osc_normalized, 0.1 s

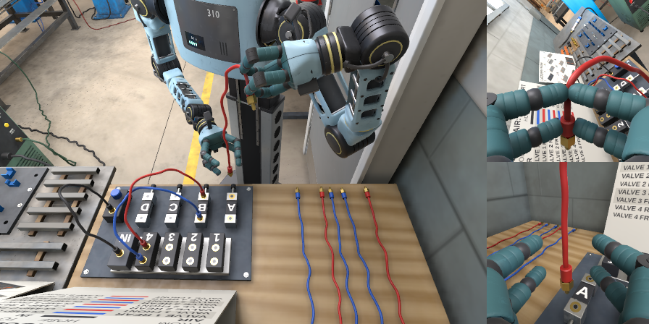R 297 158 1009, 52 85 -3, 85 -52 0, 46, tips 18 -32 131, 19 31 131, -19 32 131, -19 -31 131. L 344 250 1318, 53 -80 -29, -67 -20 -71, 0, tips 19 8 108, 19 -7 108, -19 -11 108, -19 12 108. Base. Camera 670 483 1591, -52 -38 -77, -53 84 -6

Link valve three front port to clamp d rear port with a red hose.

[0.005, 0.011, -0.012, 0.000, 0.000, 0.000, 0.31, 0.000, 0.019, 0.000, 0.000, -0.019, 0.000, 0.000, -0.012, 0.000, 0.000, 0.019, 0.000, 0.000, 0.000, 0.000, 0.000, 0.000, 0.000, 1.00, 0.000, 0.000, 0.000, 0.000, 0.000, 0.000, 0.000, 0.000, 0.000, 0.000, 0.000, 0.000, 0.000, 0.000, 0.000]
